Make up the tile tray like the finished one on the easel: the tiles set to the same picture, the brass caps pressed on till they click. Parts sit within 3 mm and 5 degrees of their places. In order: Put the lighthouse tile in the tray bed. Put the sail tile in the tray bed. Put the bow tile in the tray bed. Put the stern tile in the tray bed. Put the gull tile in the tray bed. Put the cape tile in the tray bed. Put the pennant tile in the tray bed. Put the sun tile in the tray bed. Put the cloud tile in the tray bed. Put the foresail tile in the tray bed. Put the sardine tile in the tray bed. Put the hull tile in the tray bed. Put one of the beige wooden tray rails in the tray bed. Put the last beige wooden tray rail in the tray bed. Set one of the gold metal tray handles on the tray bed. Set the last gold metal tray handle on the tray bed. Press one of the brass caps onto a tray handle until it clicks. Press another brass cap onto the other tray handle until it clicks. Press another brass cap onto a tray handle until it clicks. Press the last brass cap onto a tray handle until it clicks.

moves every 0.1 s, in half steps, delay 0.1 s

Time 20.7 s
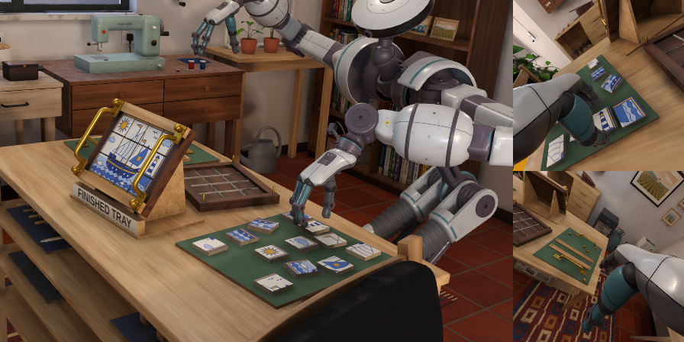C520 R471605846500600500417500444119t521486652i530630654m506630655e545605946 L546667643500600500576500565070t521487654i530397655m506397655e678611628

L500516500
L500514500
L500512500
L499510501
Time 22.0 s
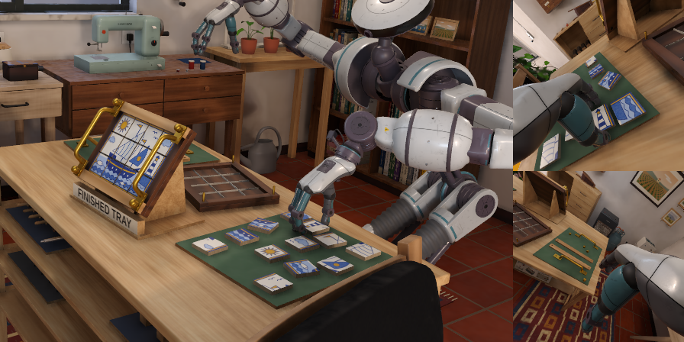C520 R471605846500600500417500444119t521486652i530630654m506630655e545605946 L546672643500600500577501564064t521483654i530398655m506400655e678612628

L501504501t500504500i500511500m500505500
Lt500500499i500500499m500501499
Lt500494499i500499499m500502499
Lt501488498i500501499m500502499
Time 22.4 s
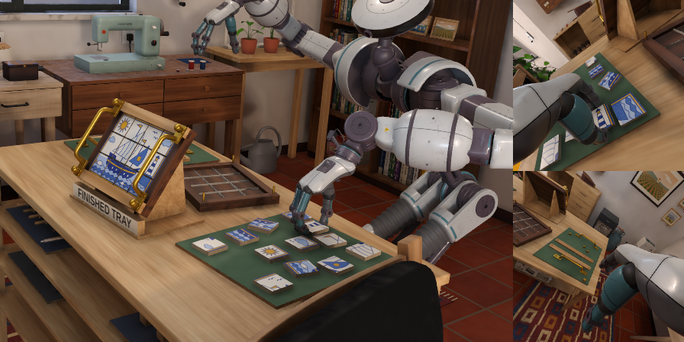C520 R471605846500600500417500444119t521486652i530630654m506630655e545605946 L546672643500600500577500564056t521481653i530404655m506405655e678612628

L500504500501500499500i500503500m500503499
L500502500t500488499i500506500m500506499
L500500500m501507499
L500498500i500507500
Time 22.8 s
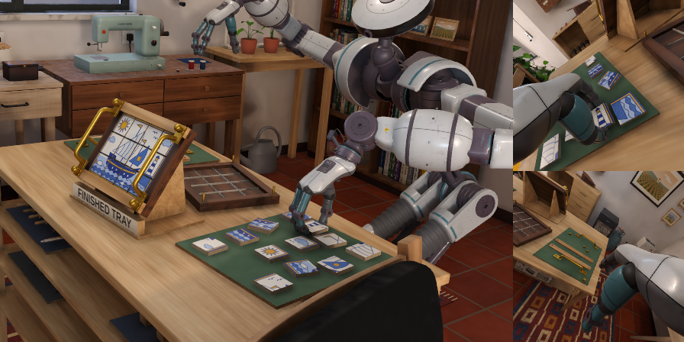C520 R471605846500600500417500444119t521486652i530630654m506630655e545605946 L546672643500600500577500564053t522477653i530403655m505404654e678612628

L500496500
L500490500m500507499
L501486501
L501484501
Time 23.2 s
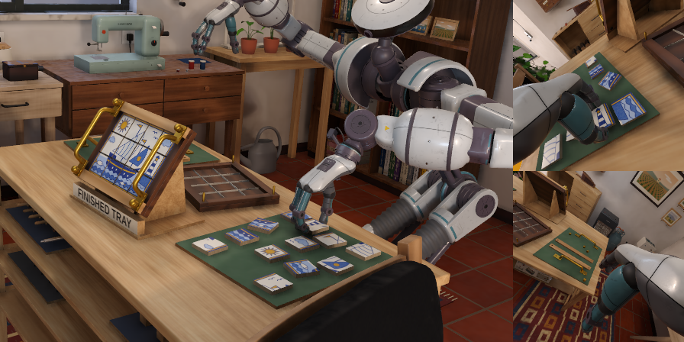C520 R471605846500600500417500444119t521486652i530630654m506630655e545605946 L546670643501600500577499564053t522478653i530405655m506405655e679611628

L500484500
L499484499
L499486499
L500492500
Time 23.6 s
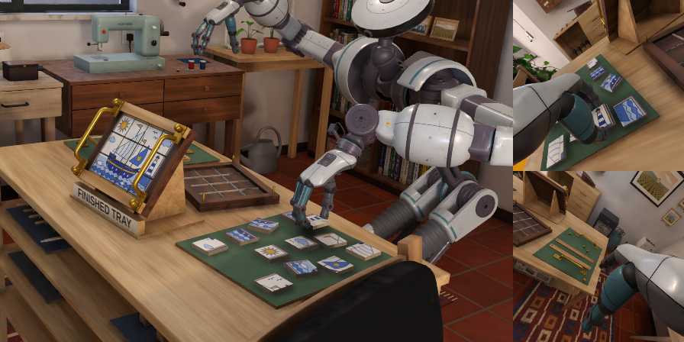C520 R471605846500600500417500444119t521486652i530630654m506630655e545605946 L546667643501600500577499564053t522478653i530405655m506405655e679611628

hold
hold
hold
L500488500
L500478500
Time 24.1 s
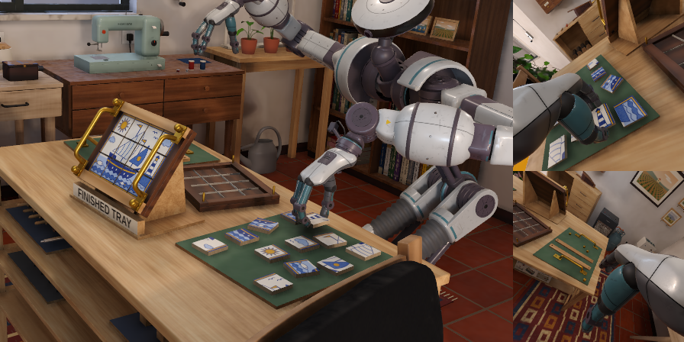C520 R471605846500600500417500444119t521486652i530630654m506630655e545605946 L546666643501600500577499564053t522478653i530405655m506405655e679611628

L500470500
L496468502
L488460511
L477458522500502500500
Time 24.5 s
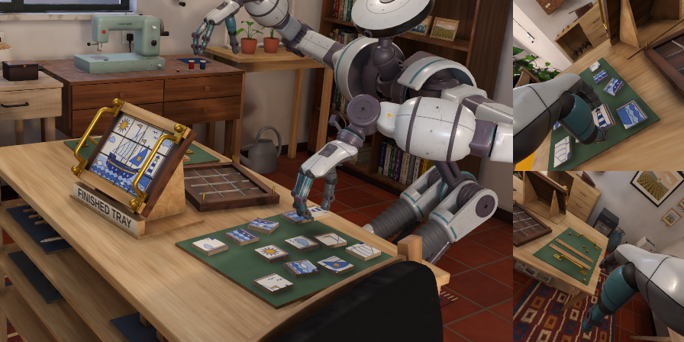C520 R471605846500600500417500444119t521486652i530630654m506630655e545605946 L546661643500600501577499564053t522478653i530405655m506405655e678611628

L461472543500506500500
L448488561500506500500e421506477
L443498570500506500500e410504478
L440498570500506500500
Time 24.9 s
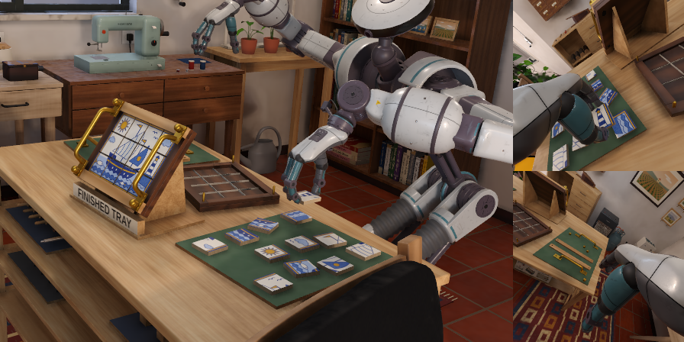C520 R471605846500600501417500444119t521486652i530630654m506630655e545604946 L539655651500600501579499561053t522478653i530405655m506405655e667612624

L443498570500506500500
L443498570500506500500
L441500571500508500500
L440502572500508500500
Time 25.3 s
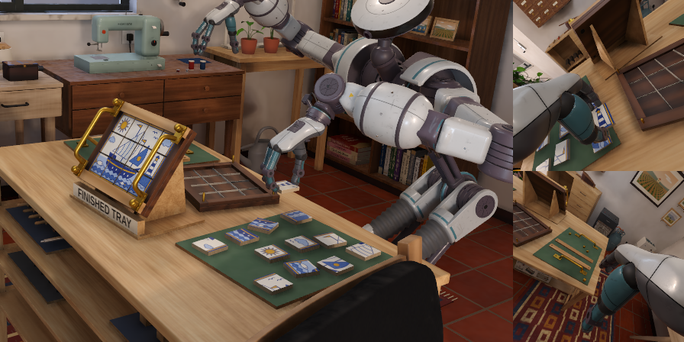C520 R471605846500600501417500444119t521486652i530630654m506630655e545605946 L525654668500600500582499557053t522478653i530405655m506405655e641613621

L439502574499506501500e397502504
L439500574499506501500e396500508
L439498574499508501500e396500514
L437498573500508500500e396504520
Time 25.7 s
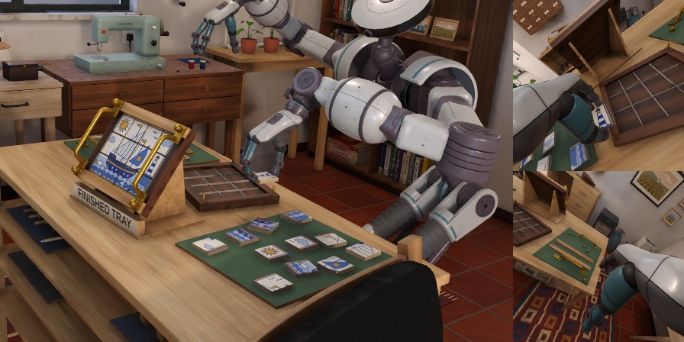C520 R471605846500600501417500444119t521486652i530630654m506630655e545605946 L511655684500600500585500553053t522478653i530405655m506405655e618614622

L436496571501506501500e401502524
L439500571501506501500e404502526
L440500570499506501500e405502530
L440498570499506501500e410500534
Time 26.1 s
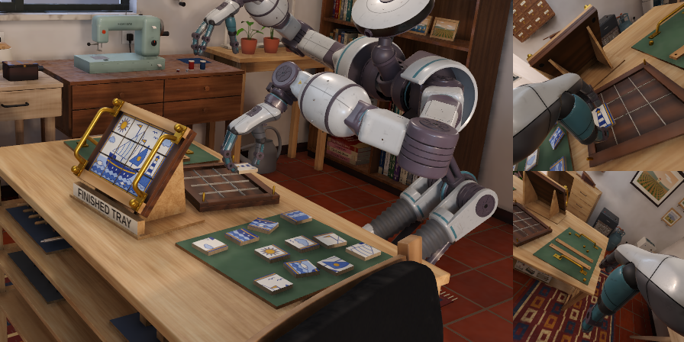C520 R471605846500600501417500444119t521486652i530630654m506630655e545605946 L498654699500600500587500549053t522478653i530405655m506405655e596614628

L441498571500508503500e414500538
L444500571500508500500e416502540
L444500568500506500500e421500542
L444500565500506503500e429500543
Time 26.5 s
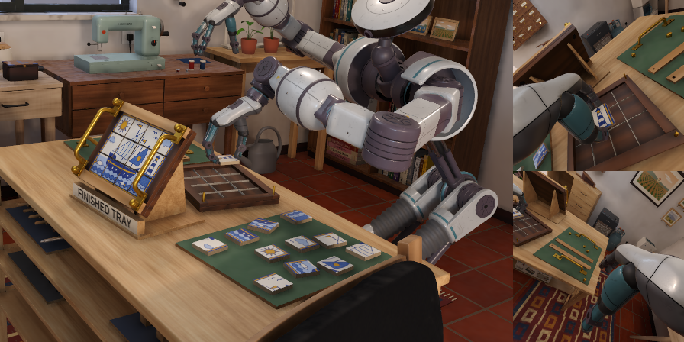C520 R471605846500600501417500444119t521486652i530630654m506630655e545605946 L487654712500600500589500545053t522478653i530405655m506406655e582615634

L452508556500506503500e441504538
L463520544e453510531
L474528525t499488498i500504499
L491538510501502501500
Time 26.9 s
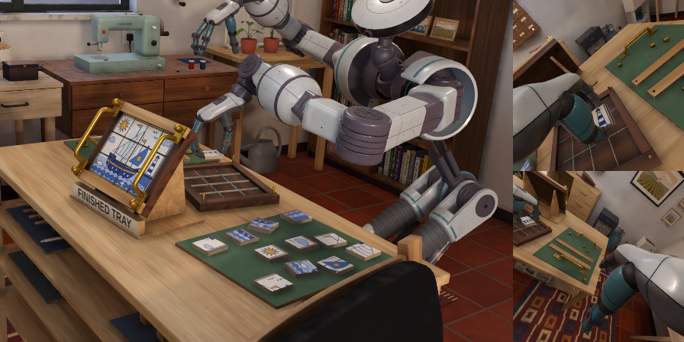C520 R471605846500600501417500444119t521486652i530630654m506630655e545605946 L475657725500600499591501542053t522478653i530405655m506406655e568616644

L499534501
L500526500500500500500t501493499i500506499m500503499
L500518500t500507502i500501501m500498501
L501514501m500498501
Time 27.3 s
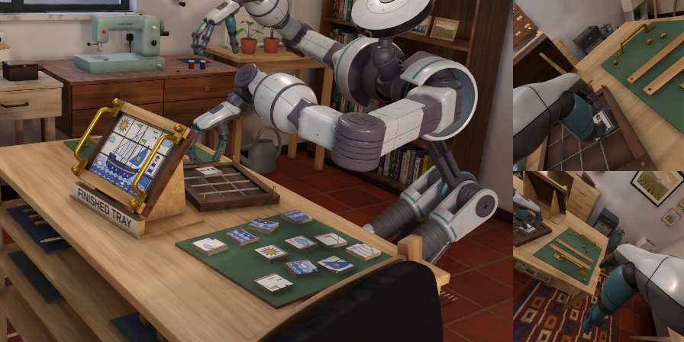C520 R471605845500600500417500444119t521486652i530630654m506630655e545605946 L475663726500600500591501541035t521466651i530410654m506412653e568619644

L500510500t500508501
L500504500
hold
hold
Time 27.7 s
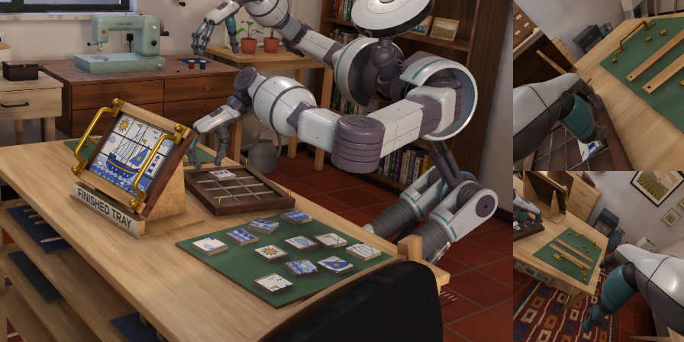C520 R471605846500600500417500444119t521486652i530630654m506630655e545605946 L475665726500600500591501541044t521474653i530409655m506410654e568620644

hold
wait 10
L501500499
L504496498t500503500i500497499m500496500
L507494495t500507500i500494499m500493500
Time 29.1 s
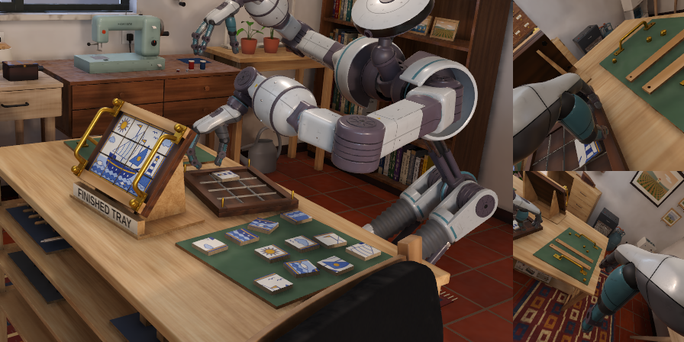C520 R471605846500600500417500444119t521486652i530630654m506630655e545605946 L475665726500600500591501541044t521474653i530409655m506410654e568620644

L511490491t500510500i500491500m500490500
L515490489500498500500t500511500i500489500m500490500
L522490485500492500500m500493500e515488489
L529492480500486500500i500496500m500496500
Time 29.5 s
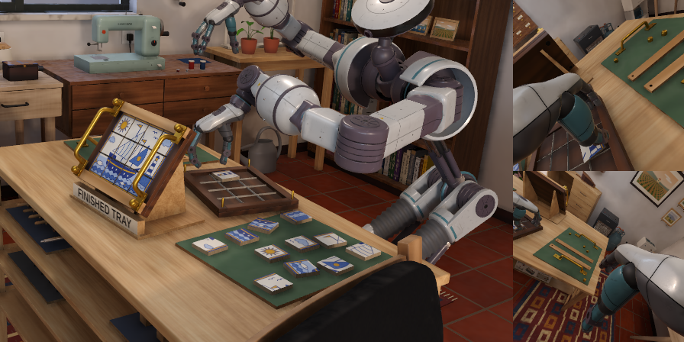C520 R471605846500600500417500444119t521486652i530630654m506630655e545605946 L477663724499600500591501542064t521484653i530400654m506400654e570620642

L533494476500484500500
L537500471501482499500
L534506474501482499500
L529512480500484500500
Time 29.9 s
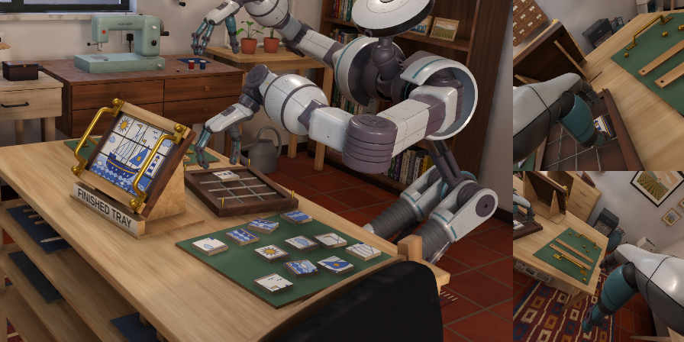C520 R471605846500600500417500444119t521486652i530630654m506630655e545604946 L485662718499600500585500553072t521488653i530396654m506396654e576619638

L518520489
L507522498499496499500e501504499
L501520501
L499516501
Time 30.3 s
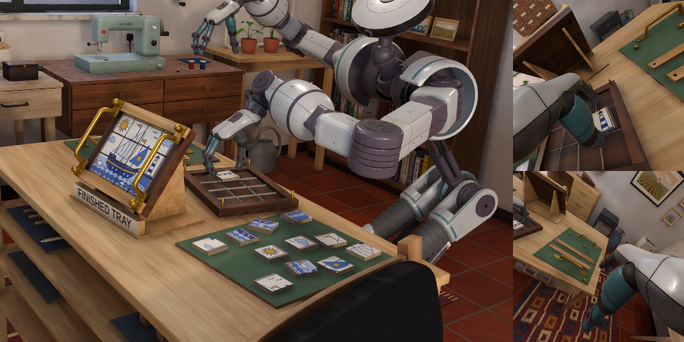C520 R471605846500600500417500444119t521486652i530630654m506630655e545604946 L488666717499600500581501558072t521488653i530396654m506396654e577621638

L500514500
L501510501
hold
L499502501
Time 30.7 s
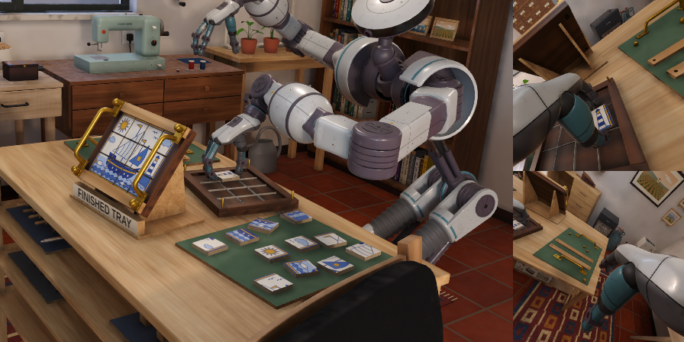C520 R471605846500600500417500444119t521486652i530630654m506630655e545604946 L488669717500600500581500558072t521488653i530396654m506396654e577622638

hold
hold
Lt500497500i500502500m500502500
Lt500493500i500506500m500505500
Lt500490500i500509500m500508500
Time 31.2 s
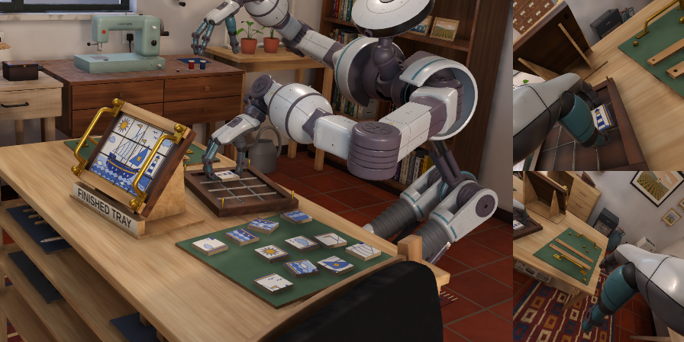C520 R471605846500600500417500444119t521486652i530630654m506630655e545604946 L488669717499600500581501558070t521486653i530397654m506396654e577622638

Lt500489500i500510500m500510500
Lt500497500i500505500m500506500
Lt500502500i499500500m500499500
Lt501498500i500502500m500499500
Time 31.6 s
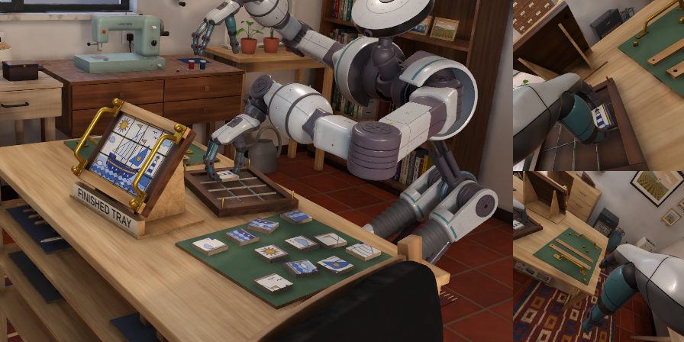C520 R471605846500600500417500444119t521486652i530630654m506630655e545604946 L488669717499600500581501558057t521481653i530404655m506403654e577622638

Lt501494500i500503500m500501500
hold
Lt500494499i500505499m500503499
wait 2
Li500504500m500502500
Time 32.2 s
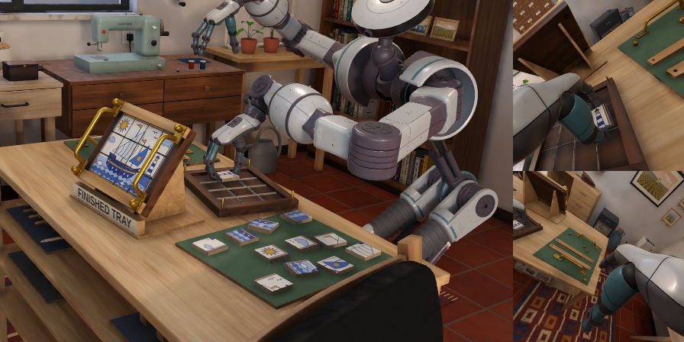C520 R471605846500600500417500444119t521486652i530630654m506630655e545604946 L488669717500600500581500558054t521480653i530405654m506405654e577622638

hold
hold
L500498500
L500496500
L500496503500502500500
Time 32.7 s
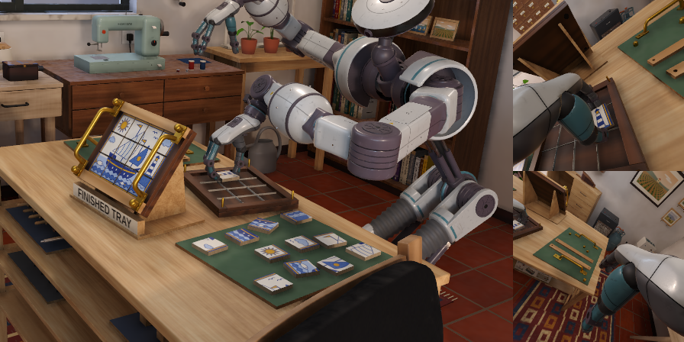C520 R471605846500600500417500444119t521486652i530630654m506630655e545604946 L488669717500600500581500558054t521479653i530405655m506404654e577622638

L500496503500504500500
L497496503500508500500
L496496504500510500500
L496498507500512500500
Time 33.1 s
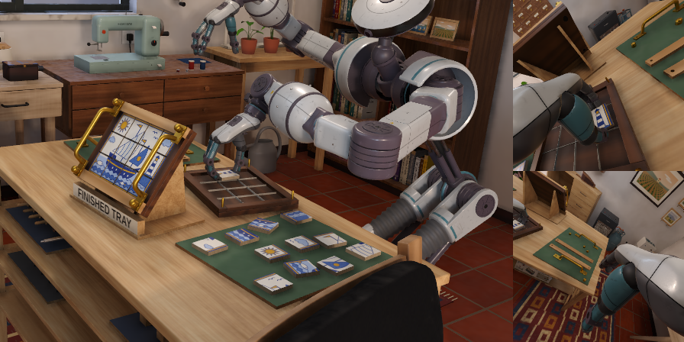C520 R471605846500600500417500444119t521486652i530630654m506630655e545604946 L488668717500600500583500556054t521479653i530405655m506404654e577622638

L496500507500512500500
L497500506500510500500
L499500504501508501500
L499500504501508501500
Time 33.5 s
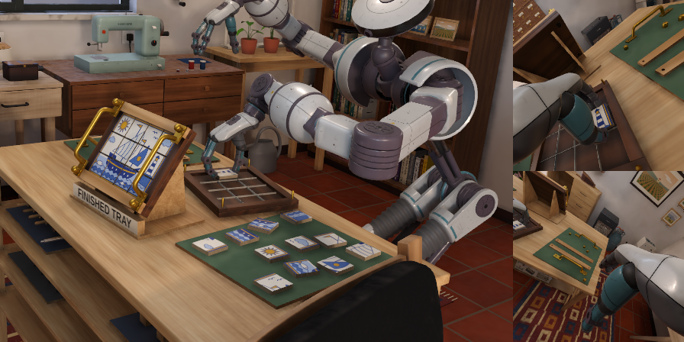C520 R471605846500600500417500444119t521486652i530630654m506630655e545604946 L487668719500600499587501549054t521479653i530405655m506404654e578622638

L497500503501506499500
L497502503
L499502501500502500500
L500502500
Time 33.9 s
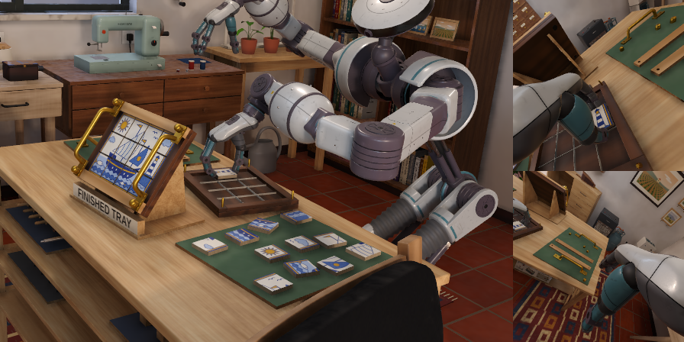C520 R471605846500600500417500444119t521486652i530630654m506630655e545604946 L487668720500600500589500545054t521479653i530405655m506404654e578622637

hold
L500500500
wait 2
L499500501500498500500
hold
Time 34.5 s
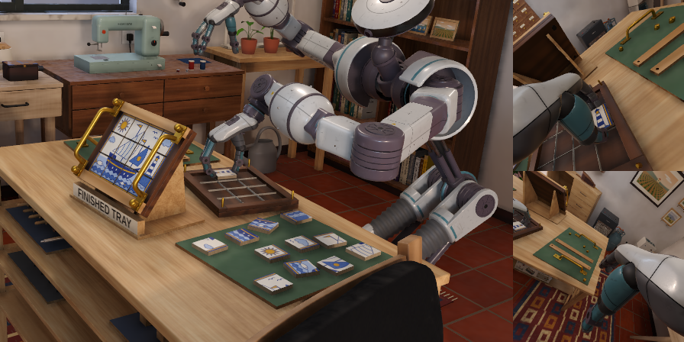C520 R471605846500600500417500444119t521486652i530630654m506630655e545604946 L487668720500600500590500544054t521479653i530405655m506404654e578622637

Le497492500
L500502500
hold
L500502500
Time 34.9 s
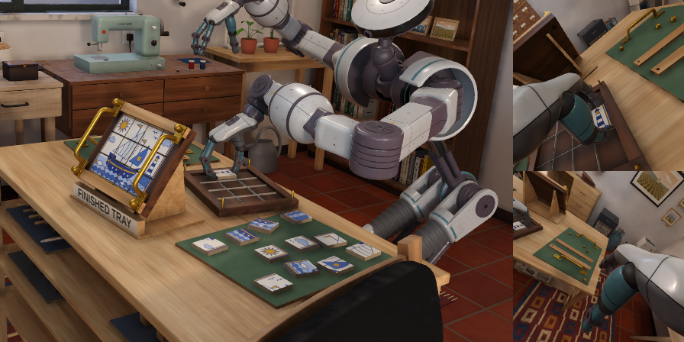C520 R471605846500600500417500444119t521486652i530630654m506630655e545605946 L487669720500600500589500545054t521479653i530405655m506404654e578621637

L500504500
L500506500
L500504500
hold
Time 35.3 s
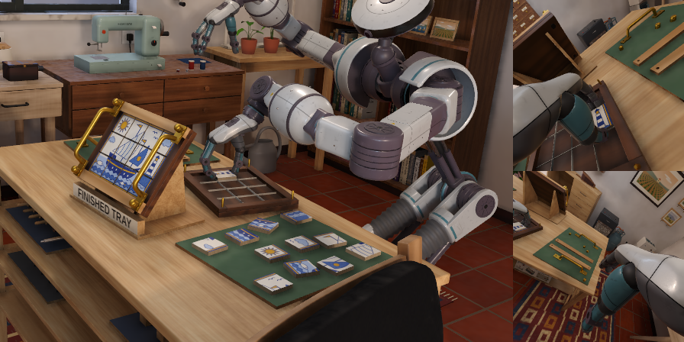C520 R471605846500600500417500444119t521486652i530630654m506630655e545605946 L487670720500600500589500545054t521479653i530405655m506404654e578622637

L500502500
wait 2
Lt500497500i500502500m500501500
Lt500501500i500501500m500501500
Li500499500m500499500
hold
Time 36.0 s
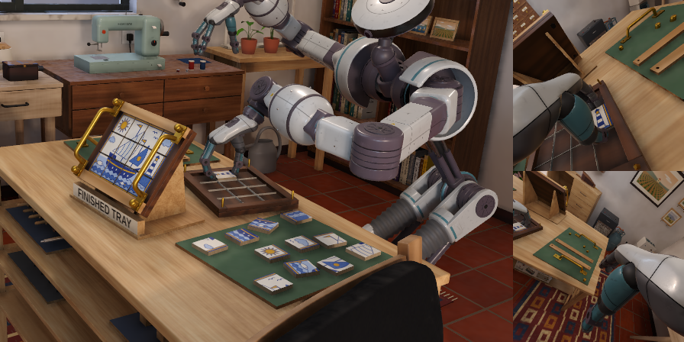C520 R471605846500600500417500444119t521486652i530630654m506630655e545605946 L487670720500600500589500545056t521481653i530405655m506404654e578622637

Lt500501500i500498500m500498500
Li500498500m500498500
Lt500505500i500493500m500495500
Lt501508500i500490500m500494500
Lt501509500i500490500
Lt501504500i500493500
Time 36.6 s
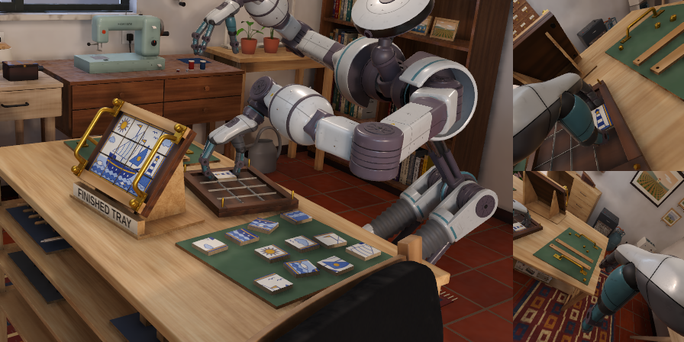C520 R471605846500600500417500444119t521486652i530630654m506630655e545605946 L487670720500600500589500545069t521487653i530397655m506398654e578622637

Lt500499500
Lt500498500m500499500
L500500500i500503500m500498500
L500496500i500504500
L500490500t500498500i499500500m500499500
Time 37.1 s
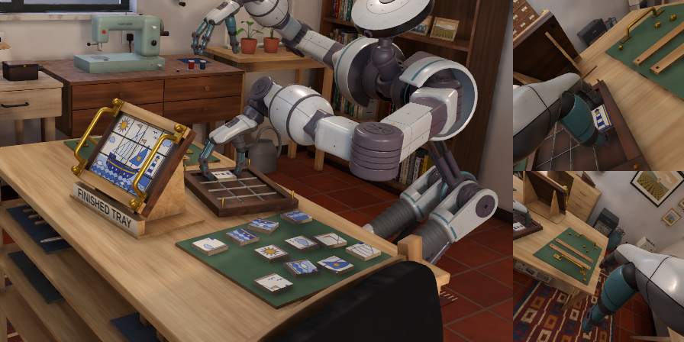C520 R471605846500600500417500444119t521486652i530630654m506630655e545605946 L487670720500600500589500545073t522488653i530394655m506396654e578622637

L500482500t499500500i500502500
L500472500
L500462500
L507458493500498500500
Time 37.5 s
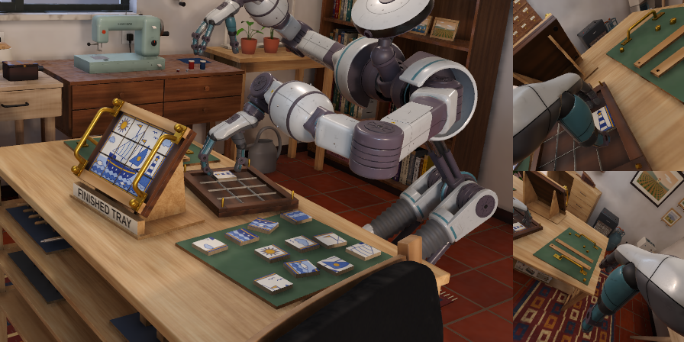C520 R471605846500600500417500444119t521486652i530630654m506630655e545605946 L487665720500600500589500545072t521488653i530396655m506396654e577620637

L517458478e521474486
L531468460500496500500e543476477
L544484445500496500500e565488467
L555498433500496500500e583498462
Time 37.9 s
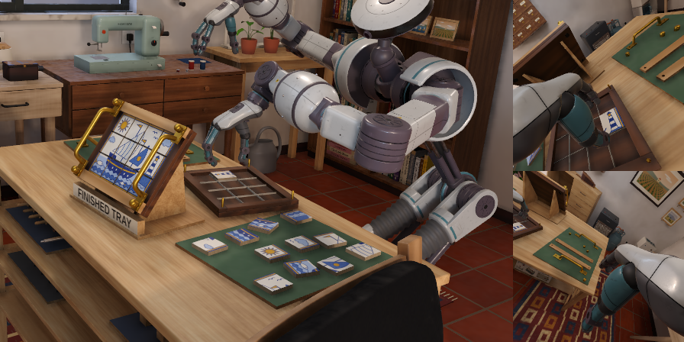C520 R471605846500600500417500444119t521486652i530630654m506630655e545604946 L491657714499600500588501547072t521488653i530396655m506396654e586615633

L561504423501494499500e596502460
L564500417501494499500e606498463
L565502416499494499500e612498466
L565502419499494499500e612496472
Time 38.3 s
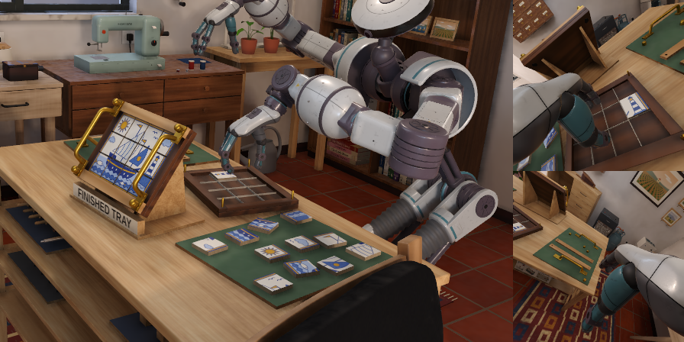C520 R471605846500600500417500444119t521486652i530630654m506630655e545604946 L504657697499600500586500550072t521488653i530396655m506396654e609616624

L565502422500494500500e614496479
L565500422500494500500e617494484
L565498419501494499500e617492490
L565498419501494499500e616492497
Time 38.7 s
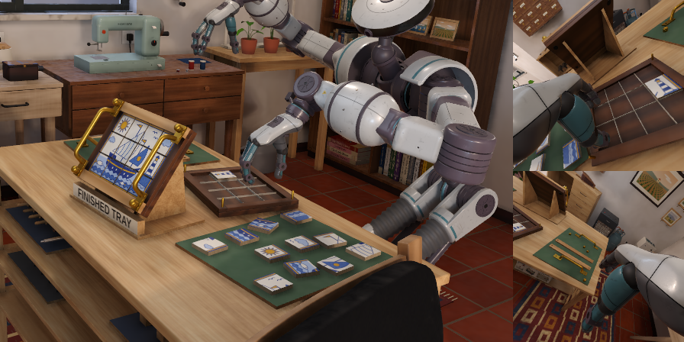C520 R471605846500600500417500444119t521486652i530630654m506630655e545605946 L519658680499600500584501554072t521488653i530396655m506396654e634614621

L565498419499494499500e616492503
L565498419499494499500
L567500420500492500500
L565500422500492500500
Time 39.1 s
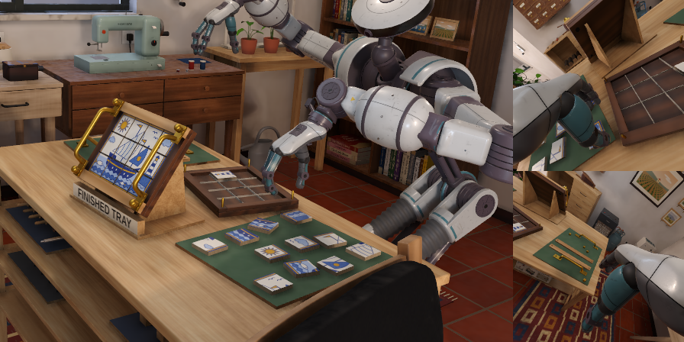C520 R471605846500600500417500444119t521486652i530630654m506630655e545604946 L531657665500600500582500557072t521488653i530396655m506396654e653613622

L564498420500494500500
L565498419500494500500
L567498417500494500500
L567500417500494500500e591494536
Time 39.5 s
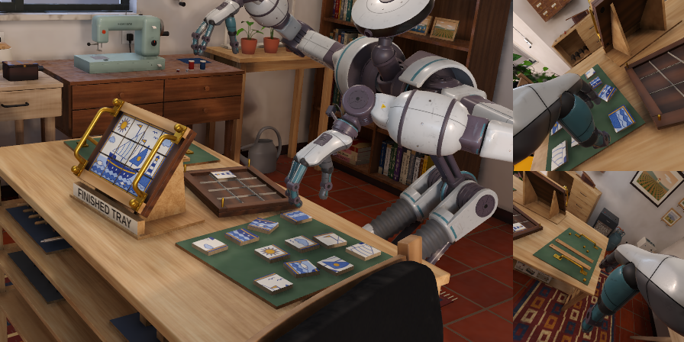C520 R471605846500600500417500444119t521486652i530630654m506630655e545605946 L545657648499600500579500561072t521488653i530396655m506396654e676611627

L566500414499494499500e583496537
L567500417499494499500e578496538
L565500422500494500500
L560504430500494500500
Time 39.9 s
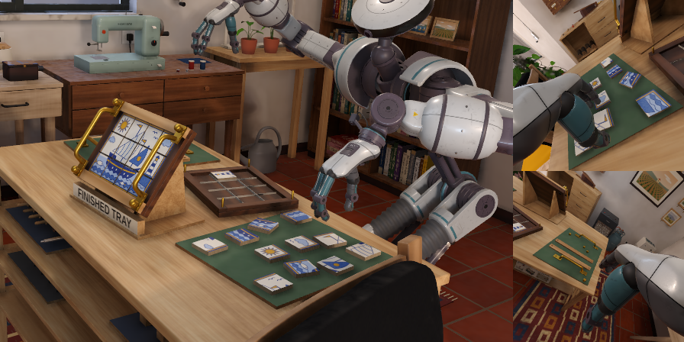C520 R471605846500600500417500444119t521486652i530630654m506630655e545605946 L559657630500600500576500565072t521488653i530396655m506396654e695609635

L552502439500494500500
L541508451
L531516463500498500500
L519526476499498499500e513504509
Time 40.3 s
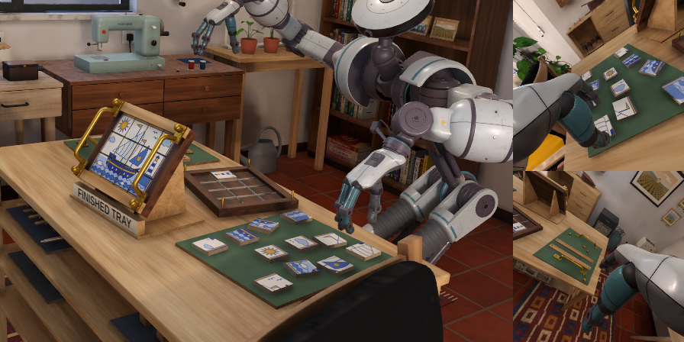C520 R471605846500600500417500444119t521486652i530630654m506630655e545605946 L571658616500600500574500567072t521488653i530396655m506396654e707607643

L508532488
L501534496500498500500
L500534500
L501530501
